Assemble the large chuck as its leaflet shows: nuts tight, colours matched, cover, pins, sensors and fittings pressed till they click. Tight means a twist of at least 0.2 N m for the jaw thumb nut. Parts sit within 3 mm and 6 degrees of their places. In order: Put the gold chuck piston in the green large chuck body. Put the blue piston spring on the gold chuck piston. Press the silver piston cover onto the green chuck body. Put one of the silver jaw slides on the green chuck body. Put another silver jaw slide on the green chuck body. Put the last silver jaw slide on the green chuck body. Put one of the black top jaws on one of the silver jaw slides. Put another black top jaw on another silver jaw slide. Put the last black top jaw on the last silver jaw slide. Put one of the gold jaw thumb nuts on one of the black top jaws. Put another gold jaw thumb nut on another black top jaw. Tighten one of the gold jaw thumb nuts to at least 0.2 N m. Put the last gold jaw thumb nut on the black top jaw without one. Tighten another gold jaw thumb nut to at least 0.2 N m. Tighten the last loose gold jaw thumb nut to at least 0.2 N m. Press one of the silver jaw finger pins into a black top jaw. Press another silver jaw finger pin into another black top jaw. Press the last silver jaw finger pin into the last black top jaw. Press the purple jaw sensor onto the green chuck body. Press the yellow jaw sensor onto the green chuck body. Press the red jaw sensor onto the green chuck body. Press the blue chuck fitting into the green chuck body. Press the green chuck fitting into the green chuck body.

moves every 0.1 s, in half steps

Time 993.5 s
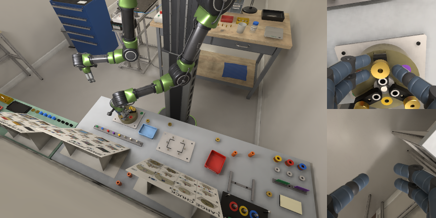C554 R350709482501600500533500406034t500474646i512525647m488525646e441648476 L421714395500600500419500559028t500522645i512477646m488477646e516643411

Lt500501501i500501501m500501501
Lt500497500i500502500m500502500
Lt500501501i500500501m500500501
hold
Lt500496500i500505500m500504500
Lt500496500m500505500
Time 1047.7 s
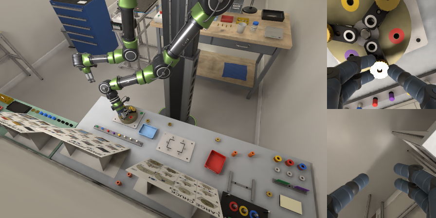C554 R350709482501600500533500406034t500474646i512525647m488525646e441648476 L422715395500600500559500419015t500516644i512484646m488485646e494633416

L504498500500524500500
L504498500500518500500
L504498500500514500500
L504498500500510500500
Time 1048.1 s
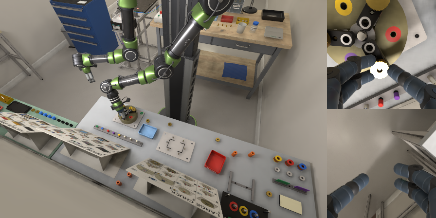C554 R350709482501600500533500406034t500474646i512525647m488525646e441648476 L422715395500600500550500414015t500516644i512484646m488485646e496634417

L504498500500510500500
L504498500500508500500
L504498502499508502500
L504498502499508502500
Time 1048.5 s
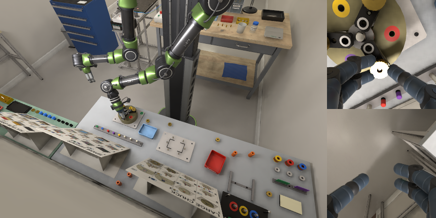C554 R350709482501600500533500406034t500474646i512525647m488525646e441648476 L422715395500600500546500411015t500516644i512484646m488485646e497635417

L504498500500508500500
L504498500500508500500
L504498500500508500500
L504498500500508500500t500481492i500519491m500518492
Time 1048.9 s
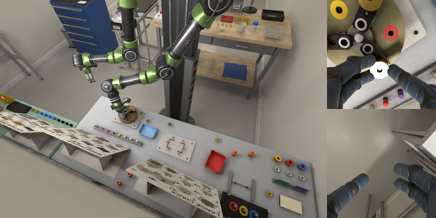C554 R350709482501600500533500406034t500474646i512525647m488525646e441648476 L422715395500600500542501409015t500516644i512484646m488485646e498635417

L504498500500508500500
L504498500500506500500
hold
hold
L504498502500500500500
